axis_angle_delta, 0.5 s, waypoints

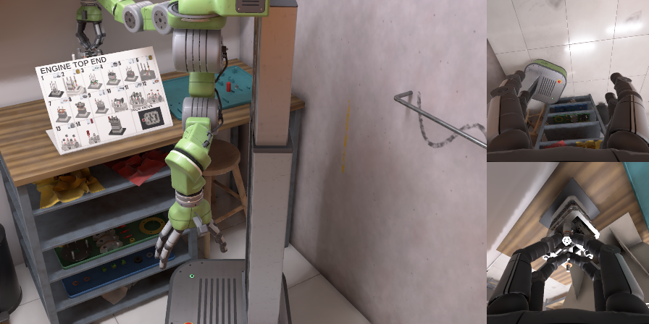R 532 -579 1030, 4 17 -98, -98 20 0, 12, tips 19 -15 146, 18 13 147, -18 10 146, -18 -8 146. L 96 467 925, 0 0 -100, 93 37 0, 126, tips 18 74 147, 18 -74 147, -18 -74 147, -18 74 147. Base. Camera 22 1412 1782, -4 -84 -54, -100 3 2

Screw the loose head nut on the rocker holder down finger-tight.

right position: 0.0 0.1 -0.1; rotation: -0.18 0.08 -0.98 2.3; gripper: 0.0; thumb: -0.1 1.7 -0.7; index: 0.0 -2.7 -1.4; middle: 0.0 -2.7 -1.4; ring: 0.0 2.7 -1.4
left position: 0.0 0.0 0.0; rotation: -0.97 0.24 -0.10 0.1
base: 0.0 0.0 0.0
